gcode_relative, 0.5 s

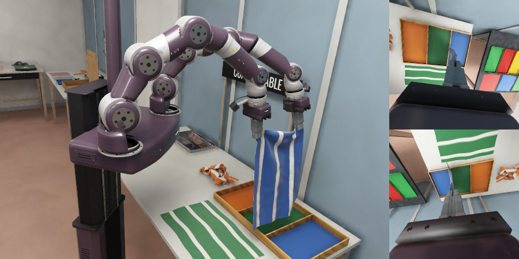R 444 119 492, 13 12 -98, -73 68 -2, 2. L 600 281 492, 28 5 -96, 70 -69 16, 3. Base. Camera 466 -913 885, -23 91 -36, 96 26 6

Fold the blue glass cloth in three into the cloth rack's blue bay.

T1 G91 G1 X-2.8 Y3.5 Z0.5 A-0.1 B-0.2 C0.0 S3.7
T2 G91 G1 X-3.0 Y3.5 Z0.4 A-0.1 B-0.2 C0.0 S2.9
M100 (base) 54.4 -1.4 0.0
